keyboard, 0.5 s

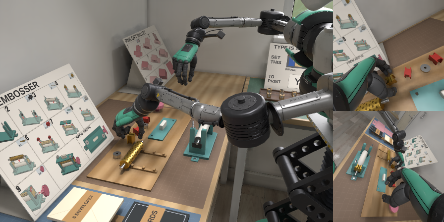R 82 384 1112, 0 100 0, -58 0 -81, 27, tips 15 26 124, 23 68 125, 7 68 125, -10 40 66, -22 39 59. L -119 519 925, 5 98 20, 97 0 -25, 43, tips 15 -14 124, 24 -71 125, 6 -71 125, -10 -40 66, -21 -39 60. Base. Camera 1295, 0 42 91, 100 -1 0

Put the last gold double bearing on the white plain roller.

L> x10 thumb 0 -7 -1 index 0 1 0 middle 0 4 0 ring 0 -1 -1
